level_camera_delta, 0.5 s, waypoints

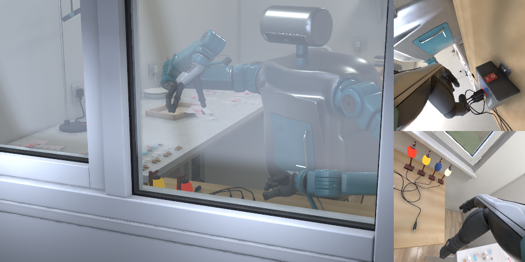R -34 445 2050, 0 100 0, -84 0 -54, 96, tips 15 -12 123, 21 106 124, 4 106 125. L 172 611 1702, -91 35 23, -21 9 -97, 13, tips 18 -27 107, 17 -66 108, 6 -44 74. Camera 703, 0 25 97, 100 1 0

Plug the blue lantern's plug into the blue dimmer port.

R500500500 L500470535511484475499t500500500i500500500m500500500
